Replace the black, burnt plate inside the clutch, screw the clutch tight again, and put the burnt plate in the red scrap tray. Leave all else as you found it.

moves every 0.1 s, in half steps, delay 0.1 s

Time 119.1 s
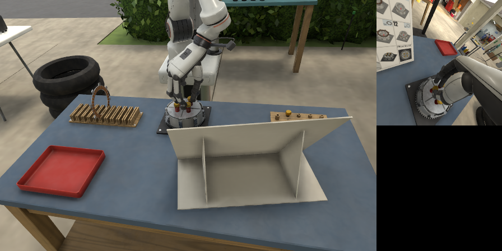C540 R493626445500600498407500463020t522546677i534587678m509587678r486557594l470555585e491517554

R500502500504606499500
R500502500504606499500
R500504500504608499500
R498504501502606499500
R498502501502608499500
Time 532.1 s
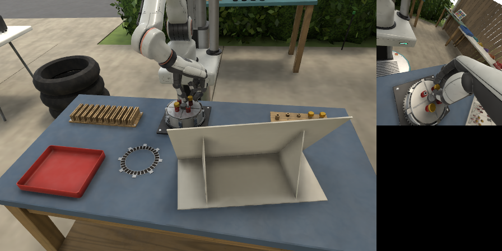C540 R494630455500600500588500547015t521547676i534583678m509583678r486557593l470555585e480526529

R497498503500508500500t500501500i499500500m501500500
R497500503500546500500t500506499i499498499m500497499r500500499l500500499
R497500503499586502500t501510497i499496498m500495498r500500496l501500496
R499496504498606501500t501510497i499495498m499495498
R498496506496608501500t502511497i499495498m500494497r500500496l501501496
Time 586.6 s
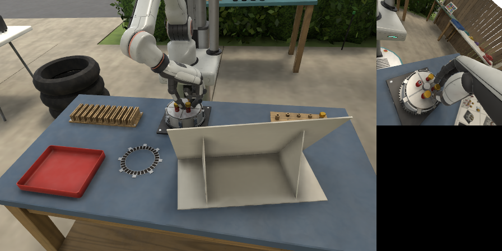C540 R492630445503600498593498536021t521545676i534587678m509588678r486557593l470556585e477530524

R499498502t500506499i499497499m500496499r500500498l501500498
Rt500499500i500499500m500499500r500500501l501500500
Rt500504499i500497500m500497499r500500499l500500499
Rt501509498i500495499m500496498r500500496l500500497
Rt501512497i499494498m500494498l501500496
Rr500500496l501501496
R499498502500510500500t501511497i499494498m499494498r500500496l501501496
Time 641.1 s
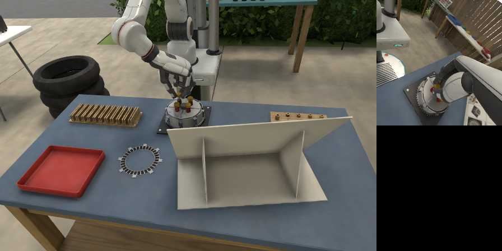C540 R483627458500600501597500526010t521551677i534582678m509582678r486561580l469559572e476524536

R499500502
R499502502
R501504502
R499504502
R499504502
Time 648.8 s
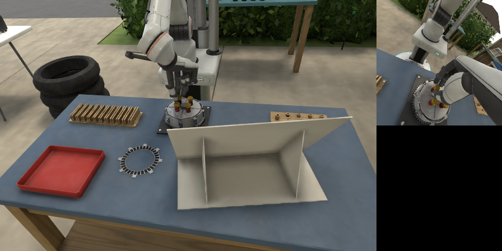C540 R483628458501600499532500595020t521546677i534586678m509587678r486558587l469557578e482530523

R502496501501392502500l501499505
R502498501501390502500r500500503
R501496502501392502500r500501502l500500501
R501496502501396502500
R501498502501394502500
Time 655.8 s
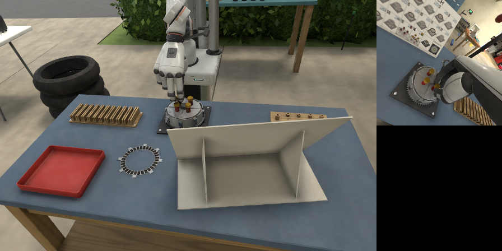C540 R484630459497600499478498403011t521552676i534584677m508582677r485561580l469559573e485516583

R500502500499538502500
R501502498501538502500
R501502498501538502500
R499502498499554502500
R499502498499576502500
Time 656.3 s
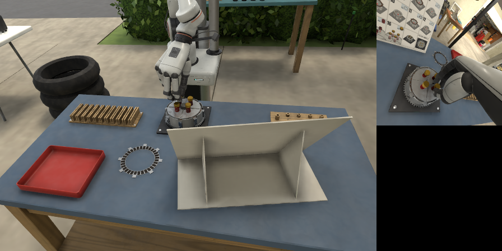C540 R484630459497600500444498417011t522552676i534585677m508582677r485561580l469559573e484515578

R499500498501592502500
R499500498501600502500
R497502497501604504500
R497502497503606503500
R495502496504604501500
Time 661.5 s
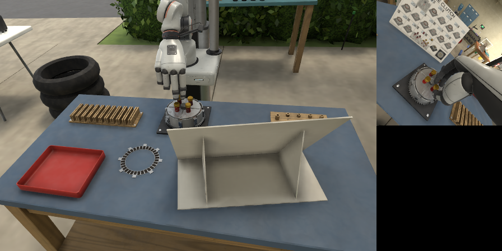C540 R484627459495600497505497400019t521546676i534587678m509587678r486557594l470555585e486516586

R498500501501476498500
R498500501501472498500
R498500501501466498500
R498498499499464498500
R498498499499462498500
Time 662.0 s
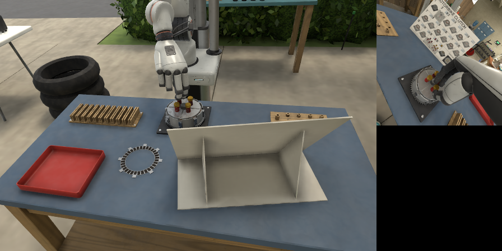C540 R484627459496600496532498405019t521546676i534587678m509587678r486557594l470555585e486516582

R498500501500464500500
R498500501500462500500
R498500501501452498500
R496500501501436498500
R496502501502424499500
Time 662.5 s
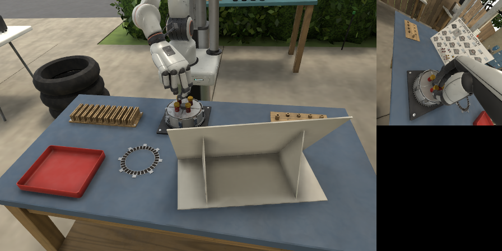C540 R484627459498600494567497426019t521546676i534587678m509587678r486557594l470555585e485515573

R494504498502410499500
R494508498503400497500
R494516498505394497500
R496520499504398499500
R498516499506434500500
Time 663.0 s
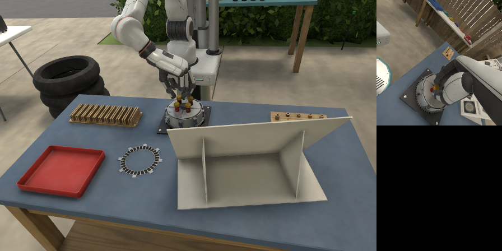C540 R483629458503600493600497506020t521546676i534587678m509587678r486557594l470555585e477519547

R499506502506474502500
R499504504m500503501
Rm500504502
Rt500501501i500499501m500501502
Rt500501500i499500500m500502501
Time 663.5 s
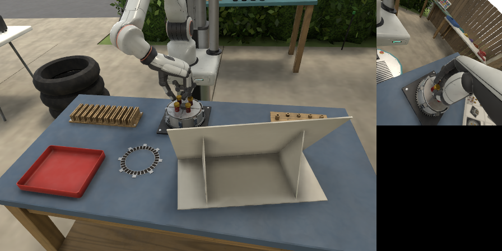C540 R483630458505600496597496526018t521547677i534587678m509584677r486557594l470555585e475523537

Rt501506499i500497499m500499500r500500498l501501498
R499504502t501511497i499494498m500496499r500500496l501501496
R499504502501506502500t501514496i499493498m500495498r500500496
R501502504501540502500r500500496l501501496
R500502506499580502500r500500496l501501496
R502502507498604501500m500497499r500500496
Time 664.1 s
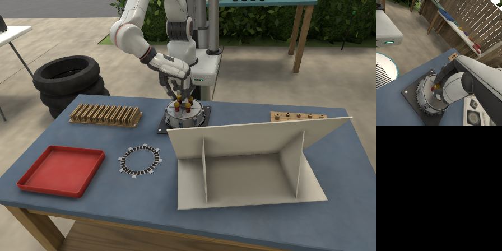C540 R483630458504600496600497506012t521550676i533583677m509582676r486557588l470557579e475522539

R502502507498608501500r500501496l500500497
R503502505497600503500r499501496l500501497
R503502505497590503500
R503502505497578503500r499501497l500501497
R501502504497558503500
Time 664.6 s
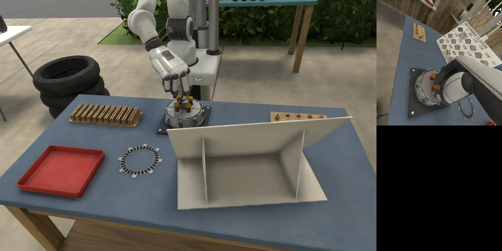C540 R483630458499600495567497426012t521550676i533583677m509583676r486558582l470558575e483516566

R501502502497544503500
R501502502498536501500t502511497r500502499l500501499
R501502504498536501500
R501502502499536502500
R501504502499534504500m500495499r500502499
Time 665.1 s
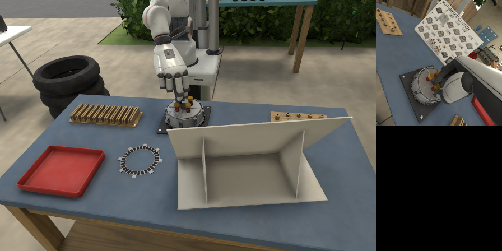C540 R483630459497600495532497405012t520551676i533583677m509583677r486560580l469559572e486516578

R499504502499528504500
R499504502499526502500
R499504502502524501500
R499504502502524501500
R499504502502524501500
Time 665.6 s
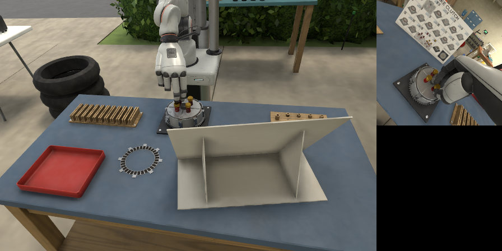C540 R484630459495600496508497400012t521550676i533583677m509583677r486561579l469560572e486516583

R499504502499524502500
R499504502499524502500
R499504502501524502500
R499504502501524502500t503511497m499495498
R499504502499530502500
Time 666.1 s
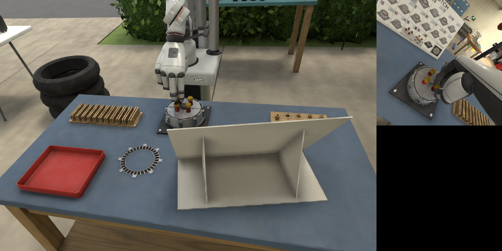C540 R484630459494600498486497401012t521551676i533583677m509583677r486561579l469560572e485516584

R499504502500538500500
R500502500499540502500
R500502500501542502500
R500502500499542502500
R500502500499558502500
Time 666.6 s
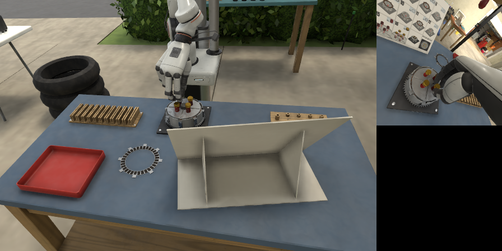C540 R484630459494600500452497412011t522551676i533584677m508582677r486561579l469560572e484516580

R499502498501576502500t500510497
R499502498501588502500
R499502498501596504500
R497502497501602504500
R497502497503606503500
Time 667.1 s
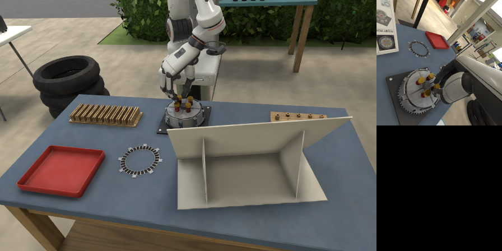C540 R485630459495600504405496470011t523551676i533584677m508582677r486561579l469560572e489516560

R494502498504606501500
R494502498502606501500
R494502500501608502500
R493502502501608502500
R493502502502606501500
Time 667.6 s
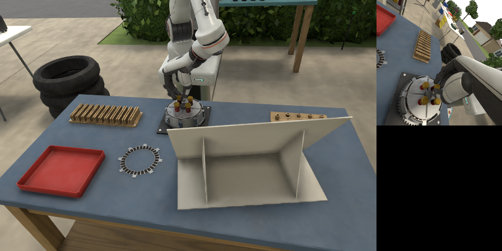C540 R485630458501600507423496564011t522550676i533584677m508581677r486561579l469560572e494526531

R493502504502608499500
R493502504502608499500
R494502506500608500500
R494502506500608500500
R496502507501606498500
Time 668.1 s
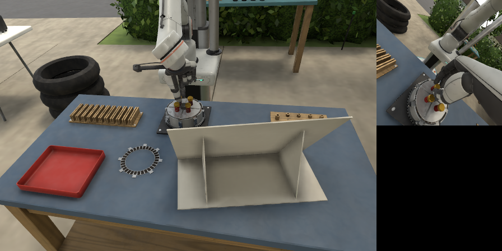C540 R484631457507600503523496597011t522550676i533583677m508581677r486561579l469560572e482533519

R496502507501590498500
R498500508499550498500
hold
R501502504500502500500
hold
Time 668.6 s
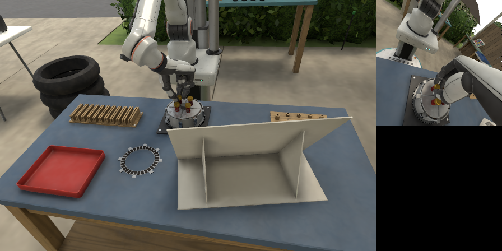C540 R483631457509600500560495580011t521550676i533583677m508581677r486561579l469560572e477530523

R499502504500500500500
Rt500510497i500496499m500497498
R498502506t500509497i500497499
Rt500505498i500498499m500498499
Rt500501500i499500500m500499500
R497498503499484502500t500499500i499501500m500501500
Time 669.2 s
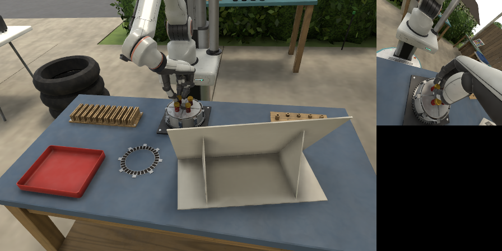C540 R483631457510600499560495580012t521549676i534583677m508581676r486561579l469560572e477530523

R498490501500442500500t500499500i500502500m500502500
R500484500502408501500
R502486499501396502500
R504490499501392502500i500499500
R504496499501394502500t500499501i500500501m500502501r500500504l500499502
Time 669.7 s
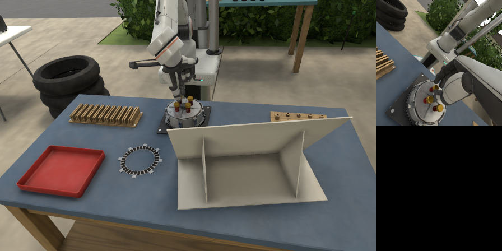C540 R484628458509599504496496600015t521548676i533585677m508583677r486561579l469560572e484532520

R502498501501394504500i500501501m501503501r500497508l501497507
R501498502499394504500t500499500i500502501r500498505l501498505
R501496502499392504500m500502501r500497507l501498507
R503496503499392502500r500498506l501499506
R503496503499394502500i500501500m500501500r500499506l501499505
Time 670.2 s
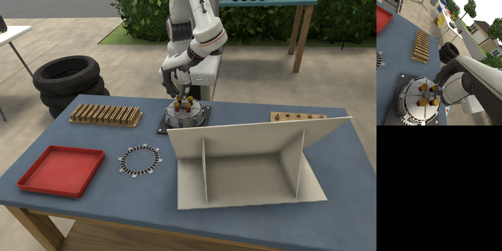C540 R484628458501600510414496550019t521547676i533586678m509587678r486558589l469556581e494526530

R501496502498392501500
R501496504498392501500r500500502l500500501
R500496506498394499500
R500496506496396499500t500499500
R500496506497400497500
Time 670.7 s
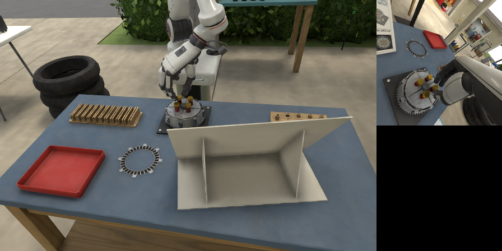C540 R485628458492599507411496454020t521546676i533587678m509587678r486557594l470556584e490517557

R500498506497410497500
R501496504497426497500
R499496504497444497500
R499498504497454497500
R499498504497456497500
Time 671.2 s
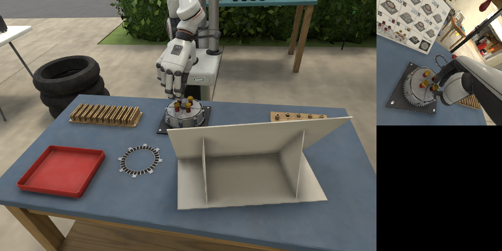C540 R484628459490600500462497408021t521546676i533587678m509587678r486557594l470556584e483516580

R499496502497458497500
R498496501499468498500
R498498501499474498500
R498498501499476498500
R498498501499478498500
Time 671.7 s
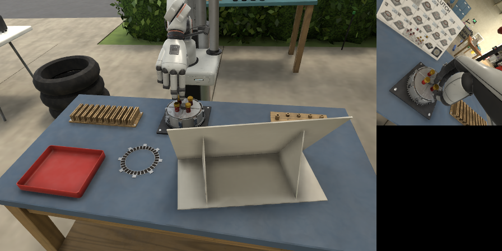C540 R484627459492600497494496400021t521546676i533587678m509587678r486557594l470556584e484516586

R498500499499478498500
R498500501501476498500
R498498501500476500500
R498498501498476499500
R498500501499476498500
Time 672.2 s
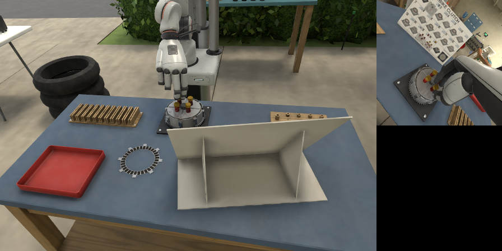C540 R484627459492600495515496401021t521546676i533587678m509587678r486557594l470556584e486516586

R498500501501472498500
R498498499501468498500
R498498499501468498500
R498500501501468498500
R498500501501466498500
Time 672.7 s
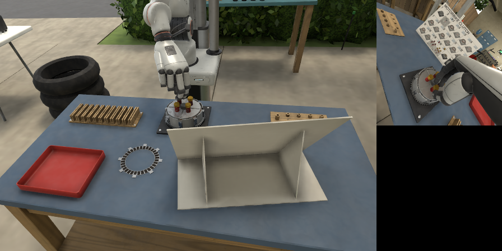C540 R484627459495600493542496409021t521546676i533587678m509587678r486557594l470556584e487516581

R498500499501466498500
R498500499501456498500
R496500501501438498500
R494500500501424498500
R494504500502412499500
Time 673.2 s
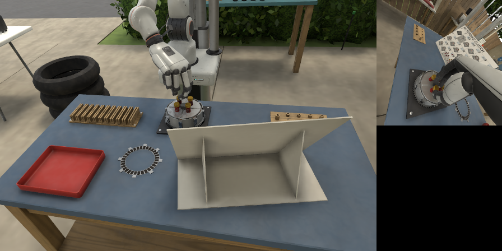C540 R483627459499600490578495437021t521546676i533587678m509587678r486557594l470556584e484515570

R494508498502400499500
R494516498504396499500
R496520499504400499500
R498516499504436499500
R498508499506476500500
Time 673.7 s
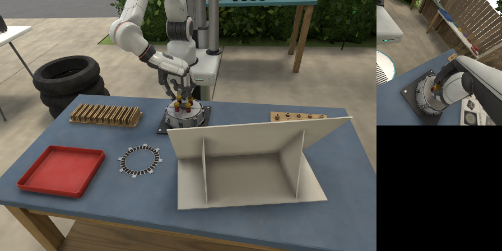C540 R483630458507599491598495521020t521546676i533587678m509585677r486557594l470556584e475521542

R499506504506496502500
Rm500503502
Rt501501500i500498500m500501502
R499504504i500499500m500502501
R499504502t501505499i500497499m501500500r500500498l501500498
Rt501509498i499496499m500498499r500500496l501501496
Rt501512497i499494498m500496499r500500496
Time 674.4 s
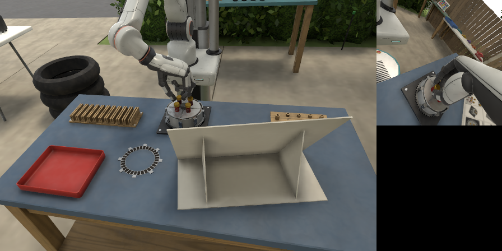C540 R483630458508600494597494525016t522547676i533585678m509584677r486557593l470556584e474523537

Rr500500496l501501496
R501502504499504502500t501511497i500495499m500496499r500500496l501501497
R501502504499540502500r500500496l500501497
R503504505501582502500r500501496l500501497
R502502507499602502500r500501496l500501497
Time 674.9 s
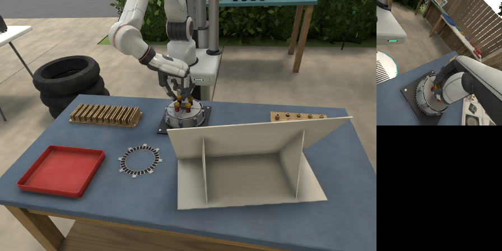C540 R483630458507600493599494514012t522550676i534583678m509582677r486557586l470557578e475522540

R502502507497606503500
R502502507497596503500r499501497l500501497
R502502507497586503500
R503502505497574503500r499502498
R503502505497558503500
